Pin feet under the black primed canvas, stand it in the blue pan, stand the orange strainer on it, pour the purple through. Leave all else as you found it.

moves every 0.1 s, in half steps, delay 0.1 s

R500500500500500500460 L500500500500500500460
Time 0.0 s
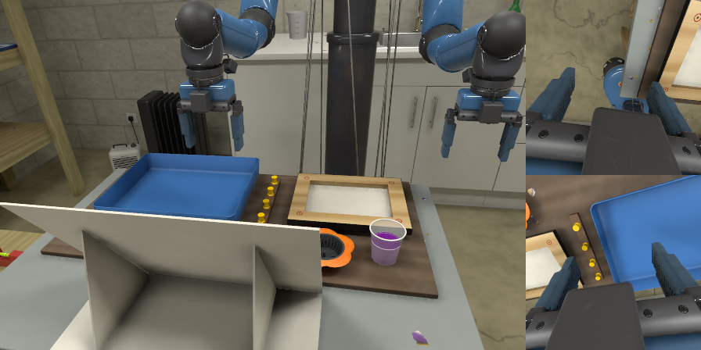C530 R471582422500600500404500527094e493537497 L601593417499600500404499527094e610552494

R494504506500500500460 L490500502500500500460
R487510513500500500460 L472500509500500500460
R477522523 L449498516
R469532531500500500460 L425496523
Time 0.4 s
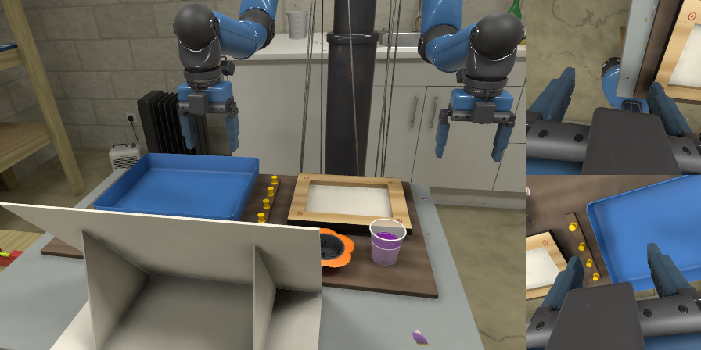C530 R467586425500600501404500527061e492538499 L593593420500600500404500527077e608553496

R469530531500500500464 L409496530500500500460
R475520523 L401496534500500500463
R487512513 L399498534
L401502530
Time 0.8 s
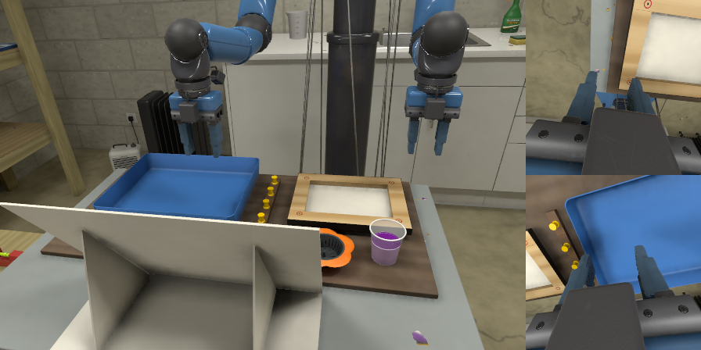C530 R462590429500600500404500527041e491541503 L573592426500600499404500527033e603553498

R500500502 L403504526
L403502528
L401498530
L399496530
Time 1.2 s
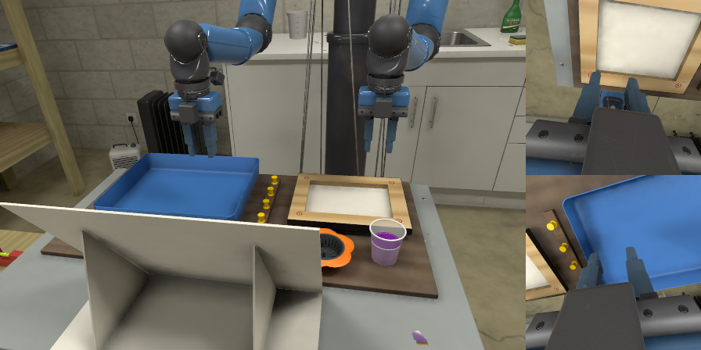C530 R462590429500600500404499527033e491541503 L551593433500600499404500527033e595551497

L399496530
L401494530
L405494530
L405496530
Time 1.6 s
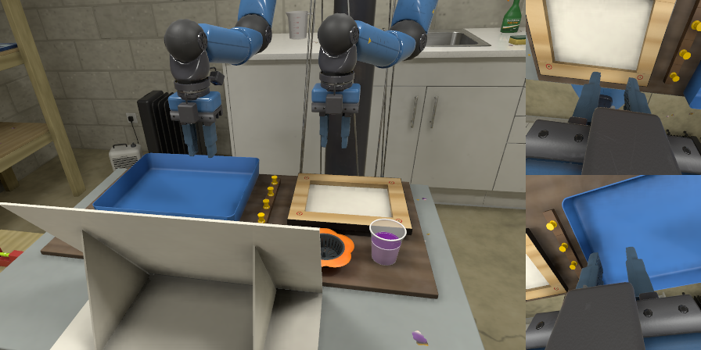C530 R462590430500600500404500527033e491541503 L529592439500600499404500527033e584548495

L405500528
L407500524
L423498519
L447498514
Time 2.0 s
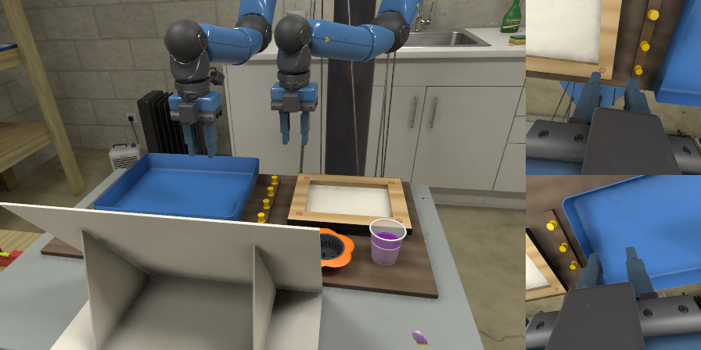C530 R462590430500600500404500527033e491541503 L509592445500600500404500527033e572541492

L470498509
hold
hold
L502500500
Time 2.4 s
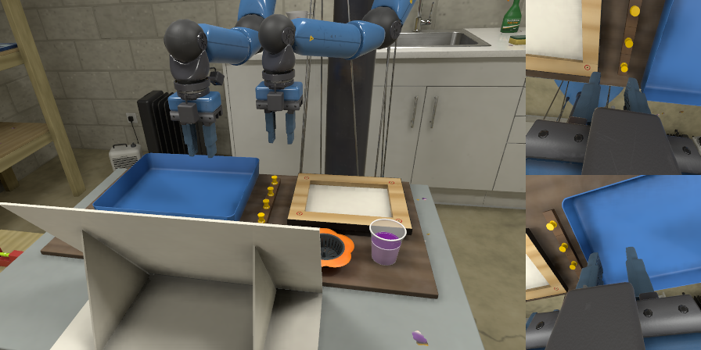C530 R462590430500600500404500527033e491541503 L506592446500600500404500527033e570540492

hold
B498497502
B493489506
B487480512
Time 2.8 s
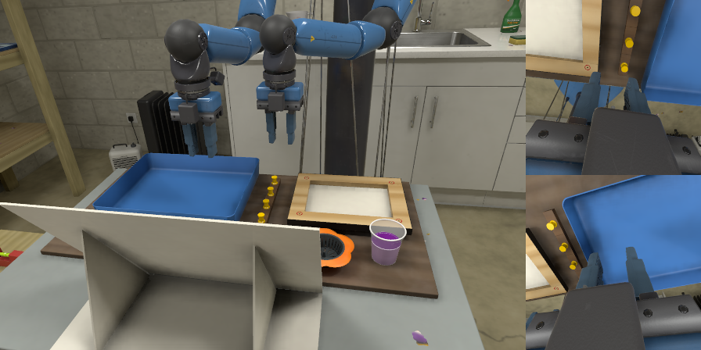C530 R462590430499600501403499526033e489541504 L505592447499600500403499526033e569540494

L496498506500500500500 B483474516
B482472516
B484475514
B489484510
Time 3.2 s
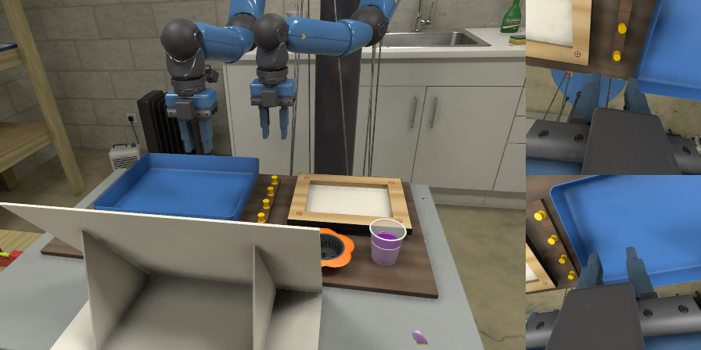C530 R458589437500600500402500522033e483541511 L500592455500600500402500522033e563540504

B496494504
L508502492
hold
hold
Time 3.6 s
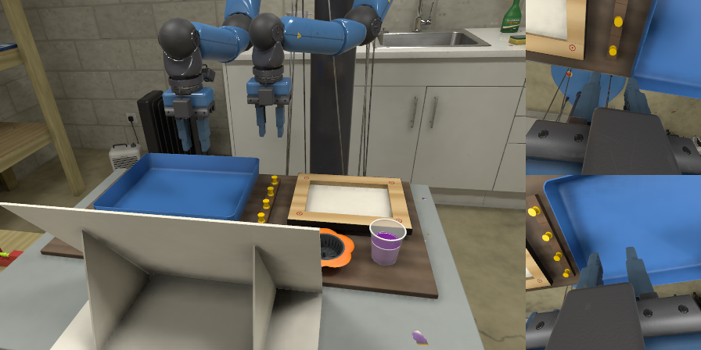C530 R459590436500600501402499521033e482541512 L501592455499600500402499521033e562540506

hold
hold
hold
hold
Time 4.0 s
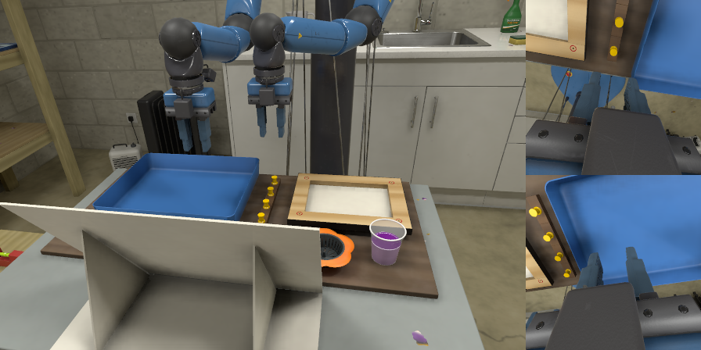C530 R458589437500600500402500521033e482541512 L500592456500600500402500521033e562540506

hold
hold
R500500500
R498508502e500510500 L498508502e500510500
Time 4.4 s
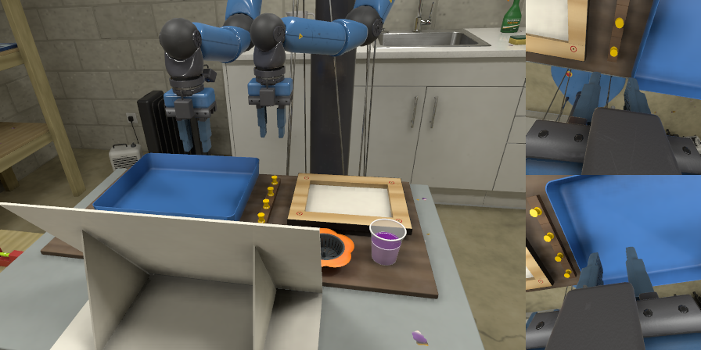C530 R459590436500600501402499521033e482541512 L501592455499600500402499521033e562540505

R498524502e500526500 L498524502e500526500
R500540502e500538500 L500540502e500538500
R500550500e500542502 L500550500e500542500
R502550498e500542502 L500550498e500542500
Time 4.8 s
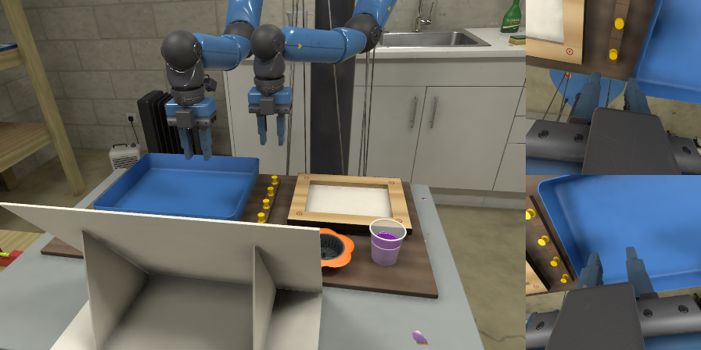C530 R458598437500600500402500521033e482548512 L500600456500600500402500521033e562547506

R502544500e500542500 L502544500e500542500
R500536500e500540500 L500538500e500540500
R500538502e500540500 L500538502e500540500
R500538500e500540500 L500536502e500540500
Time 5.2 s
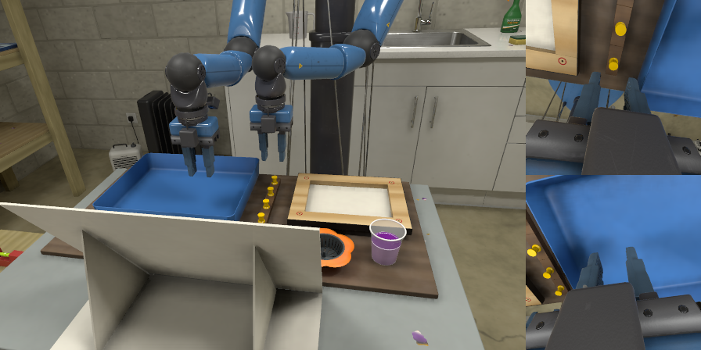C530 R458608437500600500402500521033e482557512 L500610456499600500402499521033e562556506

R500530500e500540498 L500530500e500540500
R500512500e500526498 Le498526500
L500502500
hold
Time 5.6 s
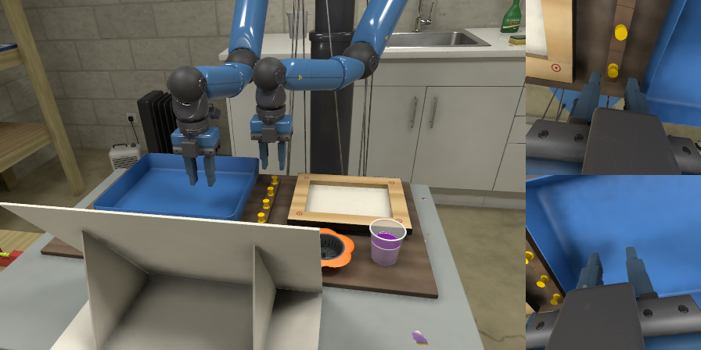C530 R458611436500600500402500521033e482563512 L500614455499600500402499521033e562562506

hold
hold
R500502500 L502518500
L504534498
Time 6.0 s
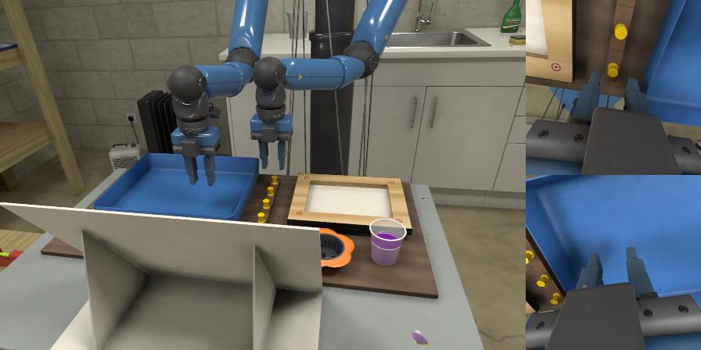C530 R458612437500600500402500521033e482563512 L500617456500600500402500521033e562562506

L502538500
L502534502
L502530502
L502524500500500500467
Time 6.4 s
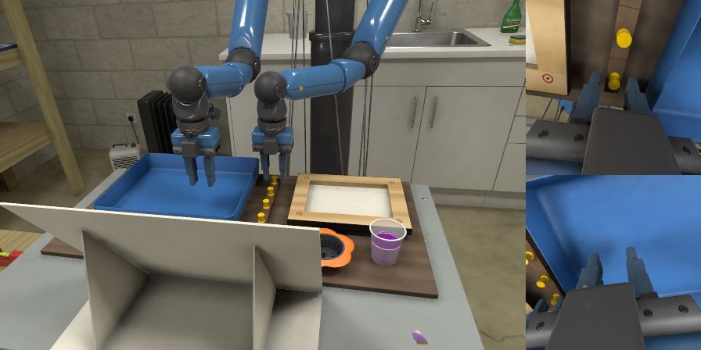C530 R458612437500600500402500521033e482563512 L501623456500600500402500521033e562563506

L500514500
L498504500
hold
hold
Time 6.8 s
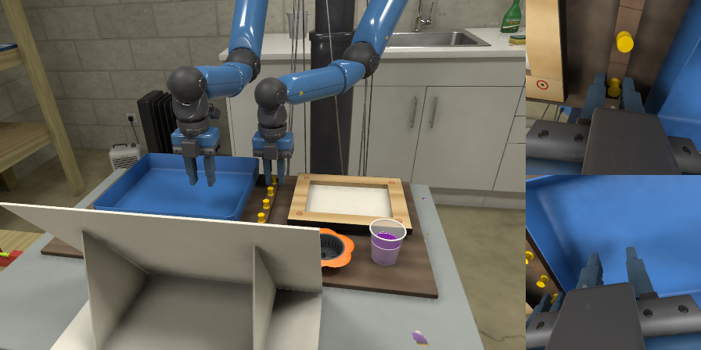C530 R458612437500600500402500521033e482563512 L500625455500600500402499521014e562562506

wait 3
L500498500
L500484500
L504468500
L514452499
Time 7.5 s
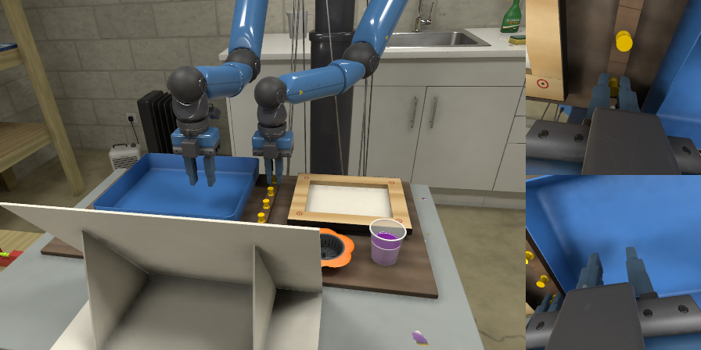C530 R458612437500600500402500521033e482563512 L500623455500600500402500521013e562563506

R504498500 L528444497
R518500491 L560460488500500500500
R533502479 L591480480
R553502466 L605494482
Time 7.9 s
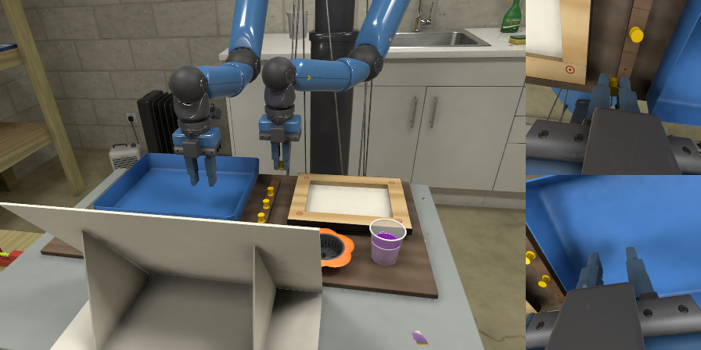C530 R461612435500600500402500521033e483562510 L510613454499600500402499521013e570567508

R570500455 L609500482
R580500451 L609504483
R584498451 L605504484
R584498451 L605504484
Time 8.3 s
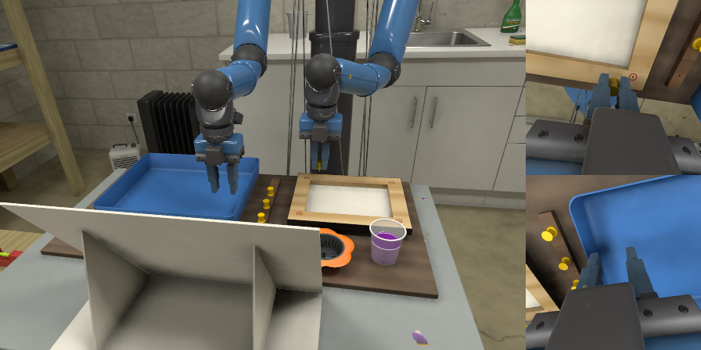C530 R477612425499600501402499521033e490557502 L534613450499600500402499521013e583573512

R578500455 L605502484
R557508466 L605502484
R531516479 L600504486
R514512489 L584506487
